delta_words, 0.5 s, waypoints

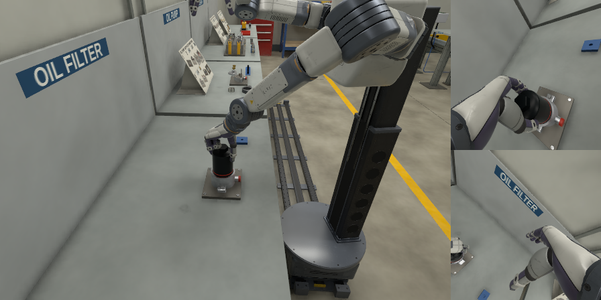R -41 84 938, 0 100 0, -100 0 -9, 96, tips 15 -12 123, 21 106 124, 4 106 125, -13 107 122, -28 104 102. L -13 488 740, 1 100 1, 77 0 -64, 63, tips 16 -7 124, 24 -85 126, 6 -85 125, -10 -43 56, -22 -42 51. Base. Camera 618, 0 54 84, 100 1 0

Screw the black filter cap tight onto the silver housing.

R right 0 L down 1 cw 23 close 14t500481498i499509500m500509499r500500500l501500500 B500499500
